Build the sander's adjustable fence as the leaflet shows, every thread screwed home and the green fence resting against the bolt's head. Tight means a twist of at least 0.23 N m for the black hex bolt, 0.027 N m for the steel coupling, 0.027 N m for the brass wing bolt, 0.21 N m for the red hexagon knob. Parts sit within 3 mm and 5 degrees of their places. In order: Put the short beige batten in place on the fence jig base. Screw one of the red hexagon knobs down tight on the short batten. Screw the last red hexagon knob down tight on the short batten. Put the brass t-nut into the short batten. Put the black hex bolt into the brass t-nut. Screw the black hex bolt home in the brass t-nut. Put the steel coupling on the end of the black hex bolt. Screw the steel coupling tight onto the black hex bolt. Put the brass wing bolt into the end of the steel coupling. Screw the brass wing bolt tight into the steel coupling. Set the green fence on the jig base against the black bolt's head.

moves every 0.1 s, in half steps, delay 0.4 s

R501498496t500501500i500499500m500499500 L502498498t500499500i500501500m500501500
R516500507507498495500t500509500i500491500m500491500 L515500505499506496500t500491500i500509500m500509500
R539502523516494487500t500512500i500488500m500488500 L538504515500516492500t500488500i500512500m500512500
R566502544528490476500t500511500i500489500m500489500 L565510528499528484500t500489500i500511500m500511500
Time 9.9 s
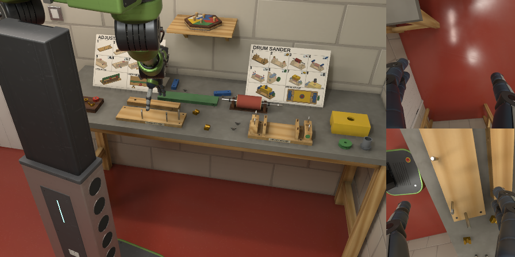C536 R454745637500600500541500591126t500425646i512574647m488574647e462664570 L261734638500600500459500409126t500575645i512426647m488426647e325676588

R585498559535484469500t500510499i500490499m500490499 L586514534498538480500t500489500i500511500m500511500
R590496564540474466500t500511500i500489500m500489500 L601520537497546476500t500489500i500511500m500511500
R581496559538460466500t500511500i500489500m500489500 L607524534495550474500t500489500i500511500m500511500
R563498543534448467500t500512500i500488500m500488500 L611524535495552474500t500497500i500502500m500502500
R542498528526440468500t500511500i500489500m500489500 L615520536495554476500t500484500i500512500m500512500
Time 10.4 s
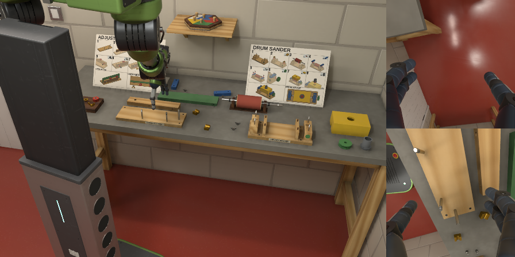C536 R461745642508599509537488592106t500438646i512561647m488561647e463664570 L268735641506600499450502413107t500563646i512439647m488439647e327677588

R522502508519434470500t500511500i500489500m500489500 L616514540496554480500t500498500i500502500m500502500
R509502494513432471500t500505500i500496500m500496500 L618510542497556482500t500484499i500513500m500513500
R500504482507430472500t500517497i500487498m500487498 L618510542495558485500t500504500i500498500m500498500
R495502473501430473500t500504499i500497499m500497499 L618514540495560487500
R492502461495432473500t500516497i500486498m500486498 L618516542494560489500t500508500
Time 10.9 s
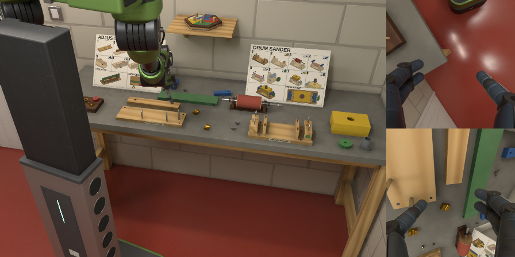C536 R475745653522590538501461592072t500455646i512544647m488544647e463670564 L291740649521597490423510437077t500547646i512452647m488452647e335679590

R491500453492432471500t500494501i500503501m500503501 L620516542494560489500t500503499
R491498445490434469500 L621514544494560491500
R490494441488434468500 L622514541496562491500
R494488436483436467500 L621514535498562492500
R494480436481436465500 L620516531500562492500
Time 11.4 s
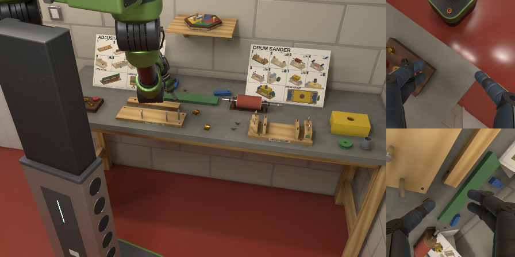C536 R475746650516586549450464579045t500470644i512532645m488532645e461680551 L315743658523594476405517473079t500549646i512452647m488452647e345680593

R496472438481438465500 L618518528502562491500
R496466438481438465500 L619518525502562489500
R491458443483438465500 L619520525504560487500
R484450448485436466500 L621522523507560484500
R478452451489436465500 L618524520509558484500
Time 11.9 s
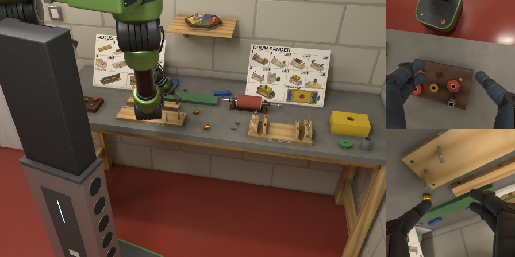C536 R473744638513588546413488548060t500461645i512537647m488537647e459688535 L340747666515592464404522516080t500549645i512452647m488452647e356679597

R475460454495436464500 L620526517511558484500
R474472452499436462500 L621524515513556483500
R478478449500438459500 L623520515515556481500
R480480449500438459500 L623512513517556482500
R482478449502440457500 L623506513517558484500
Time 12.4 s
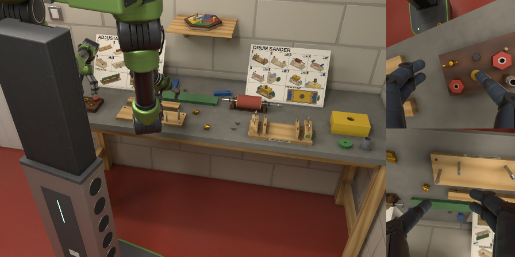C536 R469735627515589543401515504060t500461645i512538647m488538647e459693520 L365752672507592462423529556080t500549645i512452647m488452647e366679597

R482476451502440457500 L623500513520558486500
R482474451504440456500 L621498513520558488500
R480472451503440455500 L623492513522556489500
R479472447503442455500 L622486511523556491500
R477470445505442452500 L624478508523556493500
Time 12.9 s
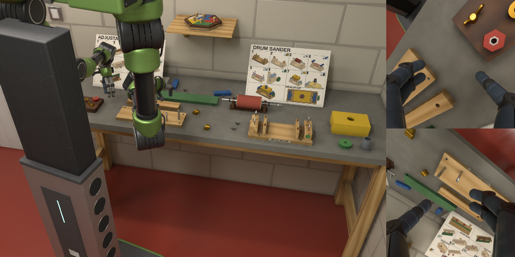C536 R465730617520584550418542462060t500461645i512538647m488538647e462695501 L390755675504595469456529585080t500549645i512452647m488452647e374680595

R475468444505444452500 L619472503523554493500
R472464440505444452500 L614470500524550495500
R466460439505444452500 L603476496524546495500
R463458438507444454500 L591488494520538496500
R462458440507446454500 L576498493518532497500
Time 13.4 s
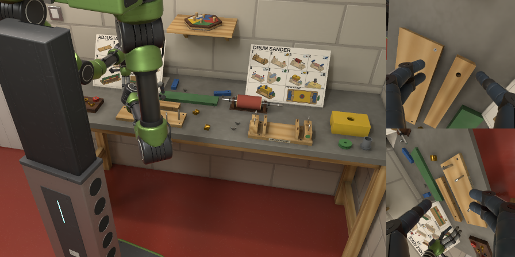C536 R460724607524576560458564436060t500461645i512538647m488538647e469693483 L416753678499599483497517599080t500549645i512452647m488452647e382680592

R464462444506450458500 L554512494512522498500
R468466453505458464500 L527524495
R477476466505470475500 L509526496
L500518498
hold
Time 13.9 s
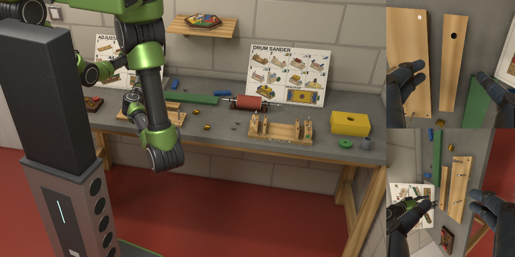C536 R453716595522566572509572431060t500461645i512538647m488538647e479687466 L436750677499600498526502597080t500549645i512452647m488452647e387681588

hold
hold
hold
hold
hold
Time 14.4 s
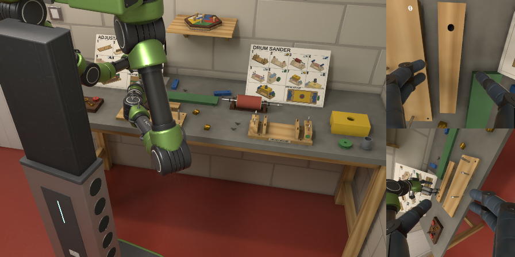C536 R450712590519561577531571437060t500461645i512538647m488538647e484683459 L438754677499600500529500596080t500549645i512452647m488452647e389680588

R497498496 L497496496
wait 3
L498502498
L498526498
L496552499502496500500
L496568499
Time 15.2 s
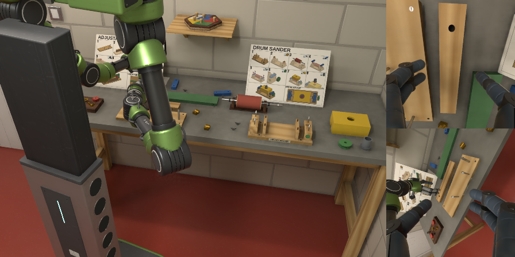C536 R450712590519561577531571437060t500461645i512538647m488538647e484683459 L438754677499600500529500596080t500549645i512452647m488452647e388681588

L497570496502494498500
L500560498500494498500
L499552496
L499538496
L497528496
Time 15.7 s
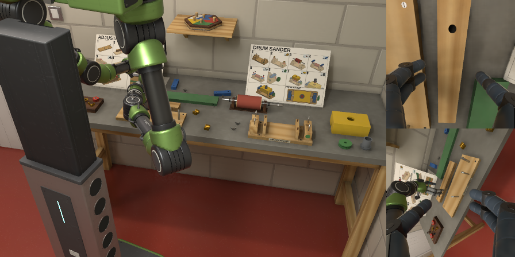C536 R450712590519561577531571437060t500461645i512538647m488538647e484683459 L437762677499600500528500596080t500549645i512452647m488452647e389679590

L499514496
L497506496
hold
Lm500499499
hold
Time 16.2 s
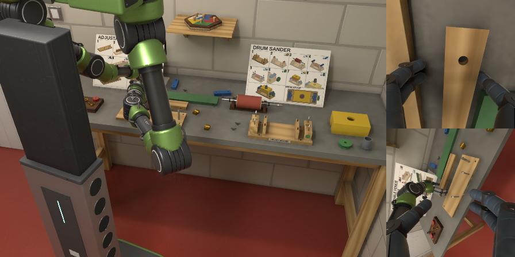C536 R450712590519561577531571437060t500461645i512538647m488538647e484683459 L438772677500600500526500597080t500549645i512452647m488452647e393675595

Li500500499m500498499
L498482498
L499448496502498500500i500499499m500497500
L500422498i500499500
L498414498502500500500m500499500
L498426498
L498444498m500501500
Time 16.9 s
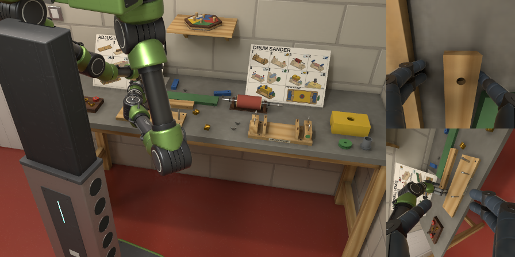C536 R450712590519561577531571437060t500461645i512538647m488538647e484683459 L438772677500600500525501597079t500549645i512453646m488454646e393674595

L500462498
hold
L500490500
hold
hold
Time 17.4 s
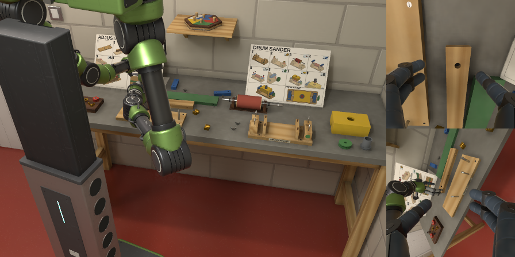C536 R450712590519561577531571437060t500461645i512538647m488538647e484683459 L437757676500600501525499597080t500549645i512452646m488451646e389681588

hold
L527498503500496500500
L556500505498492500500
L579498507498488500500
L582496504500488500500
L571494500502490500500
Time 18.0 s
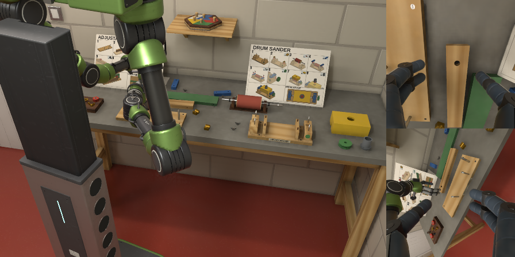C536 R450712590519561577531571437060t500461645i512538647m488538647e484683459 L438755677500600500525500597080t500549645i512452646m488452646e388681587

L556494495
L533496491500496500500
L515496495
hold
L500498498
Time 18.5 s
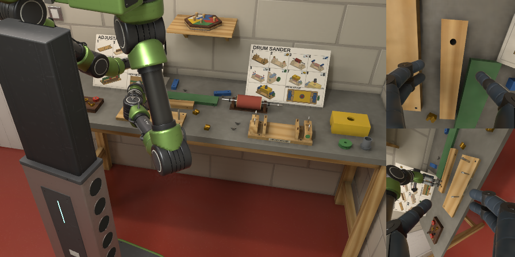C536 R450712590519561577531571437060t500461645i512538647m488538647e484683459 L451755678500600500518500598080t500549645i512452646m488452646e399672595

hold
hold
L498518498t500494500i500509500m500509500
L498538498i500511500m500511500
L498550498t500494500i500505500m500506500
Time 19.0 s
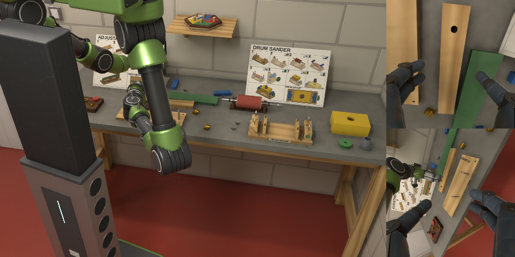C536 R450712590519561577531571437060t500461645i512538647m488538647e484683459 L456754677500600500516500599080t500549645i512452646m488452646e402669596

L497546494t500495500i500505500m500505500
L496530493t500499500i500501500m500501500
L496516491t500492500i500507500m500506500
Lt500497500i500502500m500501500
Lt500492500i500506500m500506500
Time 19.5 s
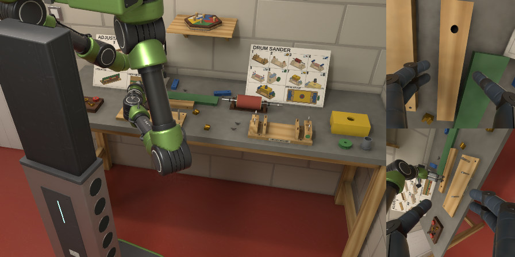C536 R450712590519561577531571437060t500461645i512538647m488538647e484683459 L456761677500600500516500599066t500543645i512460646m488460646e405665600

Lt500501500i500499500m500499500
hold
hold
Lt500490500i500509500m500509500
Lt500488500i500512500m500512500
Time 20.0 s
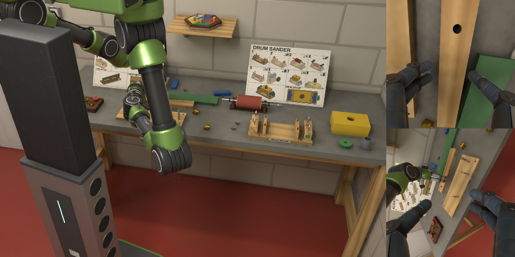C536 R450712590519561577531571437060t500461645i512538647m488538647e484683459 L456764676500600500517500599054t500536645i512465646m488465646e409657604

Lt500488500i500512500m500512500
Lt500499500i500501500m500501500
Lt500491498i500506499m500506499
Lt500497500i500503500m500503500
Lt500496500i500505500m500504500
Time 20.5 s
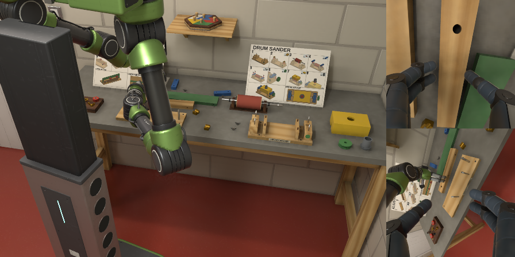C536 R450712590519561577531571437060t500461645i512538647m488538647e484683459 L456764677500600500517500599040t500529645i512472647m488472646e409657604

Lt500499500i500502500
Lt500486495i500510497m500510497
Lt500499500i500501500m500502500
Lt500495499i500505499m500505499
Lt500506503i500497502m500497502
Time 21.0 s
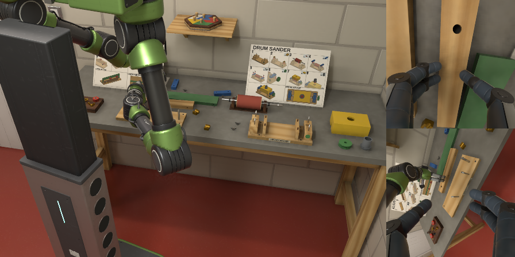C536 R450712590519561577531571437060t500461645i512538647m488538647e484683459 L456764677500600500517500599028t500523645i512478646m488477646e409657604

hold
Li500497501
R493500504 L499486504502500500500e487524486
R486502513 L498464513502498502500
R476504523500498500500 L493446516500496502500
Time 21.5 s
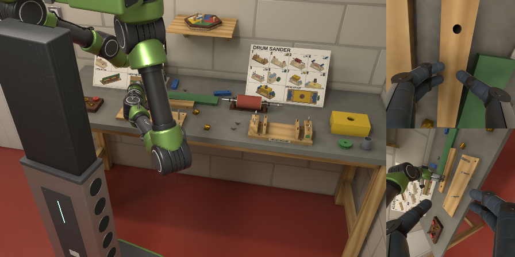C536 R450712590519561577531571437060t500461645i512538647m488538647e484683459 L456764677500600500517500599020t500518644i512482646m488481646e409657604

R467506529 L472436503494490499500
R458506535502498500500 L448440484485486497500
R453508540502498500500 L423452462476482492500
R449506543 L410462446469482490500
R447504543500496500500 L406470435465482487500
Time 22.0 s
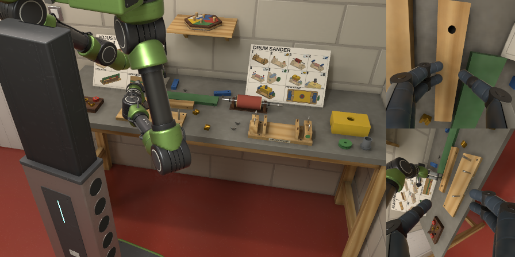C536 R448712592518561577531571437060t500461645i512538647m488538647e483684461 L456758679499600501515500599024t500521646i512480647m488480647e406663601

R447502541 L409472430462484485500
R447498539 L414472427462486485500
R446498537500498502500 L418472424462490483500
R450496536 L423468421464492483500
R456498533500498502500 L427464419464494483500
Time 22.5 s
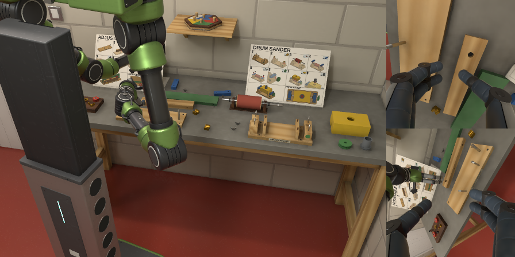C536 R438714601517560578532572438060t500461645i512538647m488538647e480689472 L440749670506598483503517599024t500521646i512480647m488480647e391678590

R459498530500498500500 L436458413466498482500
R463498528 L442454412468500480500
R465500527500498500500 L447452415471504479500
R470502524 L450452422474504481500
R478506523500498502500 L454454430478506484500
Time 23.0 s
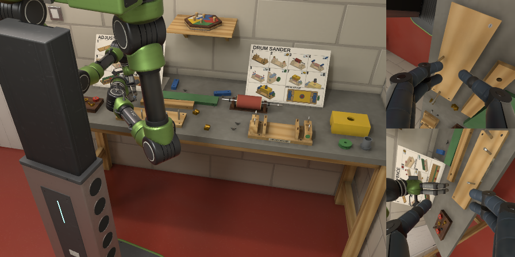C536 R428713609516560578532572438060t500461645i512538647m488538647e475693483 L424743654520589460501541591024t500521646i512480647m488480647e379686582

R488508521 L457458439481506485500
R496510519 L463466448486506489500
R501510514 L471474459488504490500
L482484473
R500502502
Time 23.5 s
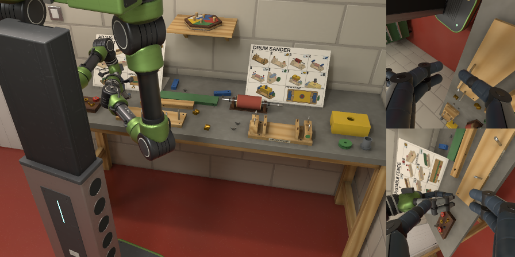C536 R421714615515560578533572439060t500461645i512538647m488538647e470694490 L413733637530577444509556582024t500521646i512480647m488480647e371691572

hold
L500498498500502500500
hold
hold
hold
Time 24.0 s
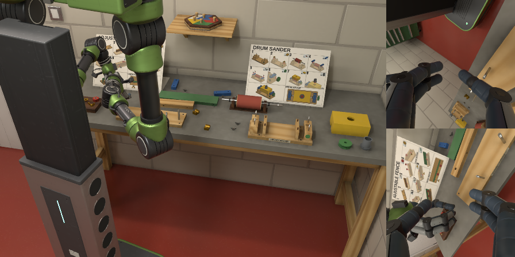C536 R421716618514560579533572439060t500461645i512538647m488538647e468695492 L409728631532572439514560579024t500521646i512480647m488480647e368692568

hold
L502498498
R501498496
hold
L501500496
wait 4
B505499497
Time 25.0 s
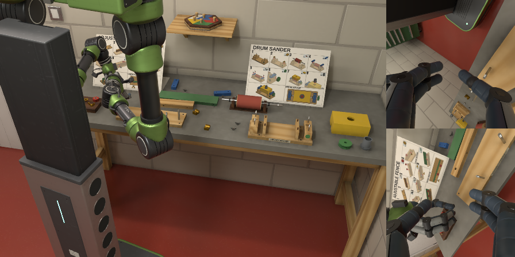C536 R421716618514560579533572439060t500461645i512538647m488538647e468695492 L409728631532572438515560578024t500521646i512480647m488480647e368692568

B516497491
B530494483
L508502507 B540491478
B544490475
R510504508 B541491477
B532494482
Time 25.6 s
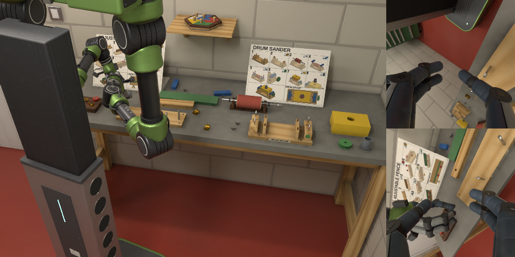C536 R423715619515560579532572439060t500461645i512538647m488538647e470695494 L411728632531572438516560578024t500521646i512480647m488480647e370692571

B517496490
hold
hold
hold
hold
